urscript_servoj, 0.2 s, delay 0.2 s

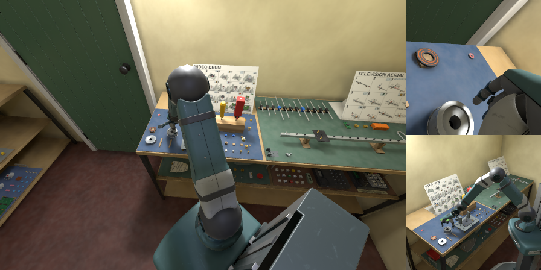R joints 22 35 110 -3 0, 599 -201 46, 1 0 -100, 93 -37 1, 52, tips 15 1 124, 15 92 125, 7 44 74. Torso joints 571. Base. Head -43 49. Camera -2 120 735, 49 -45 -75, -68 -73 0
servoj([0.3830, 0.6182, 1.9164, -0.0471, -0.0005])
rq_move(117)
set_thumb([0.015, 0.001, 0.124])
set_index([0.015, 0.092, 0.125])
set_middle([0.007, 0.044, 0.074])
set_torso([0.571])
set_base([0.000, 0.000, 0.0000])
set_head([-0.7479, 0.8471])

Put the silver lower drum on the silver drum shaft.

servoj([0.3748, 0.6260, 1.9149, -0.0548, -0.0007])
set_middle([0.007, 0.044, 0.073])
set_base([0.000, 0.000, 0.0003])
